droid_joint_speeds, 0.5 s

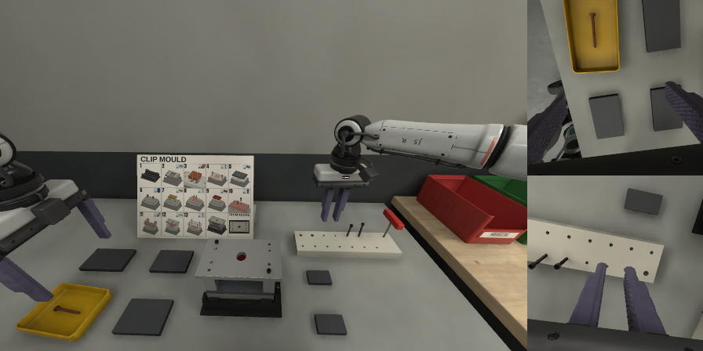R joints 107 32 -108 78 -74 85 42, 545 -203 152, 0 0 -100, -1 100 0, 24. L joints 102 77 -90 109 -83 100 -60, 395 397 177, 0 0 -100, 100 -4 0, 128. Torso joints 394. Base. Camera 160 -1 527, 86 -1 -51, -1 -100 0

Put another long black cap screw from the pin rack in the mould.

[-0.16, 0.20, -0.01, -0.26, -0.10, -0.04, -1.37, 0.81, 0.00, 0.00, 0.00, 0.00, 0.00, 0.00, 0.00, 0.00, -0.001, 0.000, 0.000, 0.000]
